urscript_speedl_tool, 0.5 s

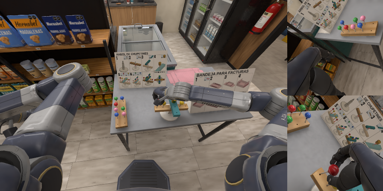R 91 533 368, 2 100 2, -50 -1 87, 23, tips 15 27 124, 24 66 125, 6 66 125, -10 41 63, -21 39 57. L -437 499 226, 0 100 -1, -55 -1 -83, 96, tips 15 12 123, 21 -106 124, 4 -106 125, -13 -107 122, -28 -104 102. Base. Head 0 52. Camera 1521, 0 79 61, 100 0 0

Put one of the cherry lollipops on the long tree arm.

speedl(in_tool([0.002, 0.001, 0.012, 0.03, -0.04, 0.00]), a=5) # right
rq_move(233) # right
set_thumb([0.000, 0.000, 0.000]) # right
set_index([0.000, 0.000, 0.000]) # right
set_middle([0.000, 0.000, 0.000]) # right
set_ring([0.000, 0.000, 0.000]) # right
set_little([0.000, 0.000, 0.000]) # right
speedl(in_tool([0.000, 0.000, 0.000, 0.00, 0.00, 0.00]), a=5) # left
rq_move(0) # left
set_thumb([0.000, 0.000, 0.000]) # left
set_index([0.000, 0.000, 0.000]) # left
set_middle([0.000, 0.000, 0.000]) # left
set_ring([0.000, 0.000, 0.000]) # left
set_little([0.000, 0.000, 0.000]) # left
set_base([0.000, 0.000, 0.000])
set_head([0.00, 0.00])
